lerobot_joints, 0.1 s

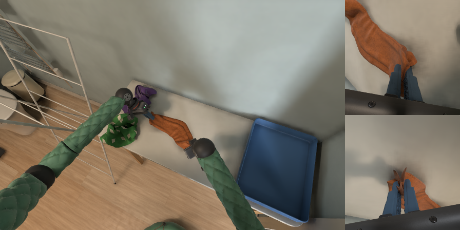R joints 22 19 -50 103 30 -78 -2, 651 61 59, 22 32 -92, -82 57 0, 7. L joints 14 36 -18 88 71 -80 18, 727 346 47, 7 -56 -83, -10 82 -56, 7. Torso joints 932. Base. Camera 368 -44 953, 41 27 -87, 43 -90 -8
{"right_j1.pos": 21.7, "right_j2.pos": 19.0, "right_j3.pos": -50.2, "right_j4.pos": 103.0, "right_j5.pos": 29.9, "right_j6.pos": -78.4, "right_j7.pos": -2.3, "right_grip.pos": 7, "left_j1.pos": 14.3, "left_j2.pos": 36.2, "left_j3.pos": -18.3, "left_j4.pos": 87.9, "left_j5.pos": 70.7, "left_j6.pos": -79.8, "left_j7.pos": 17.5, "left_grip.pos": 6, "t1.pos": 932.0, "forward.pos": 0.0, "left.pos": 0.0, "turn_left.pos": 0.0}

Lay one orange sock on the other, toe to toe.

{"right_j1.pos": 25.6, "right_j2.pos": 15.9, "right_j3.pos": -52.0, "right_j4.pos": 99.7, "right_j5.pos": 30.3, "right_j6.pos": -86.8, "right_j7.pos": -0.9, "right_grip.pos": 7, "left_j1.pos": 14.3, "left_j2.pos": 36.2, "left_j3.pos": -18.2, "left_j4.pos": 87.9, "left_j5.pos": 70.8, "left_j6.pos": -79.8, "left_j7.pos": 17.5, "left_grip.pos": 6, "t1.pos": 932.0, "forward.pos": 0.0, "left.pos": 0.0, "turn_left.pos": 0.0}
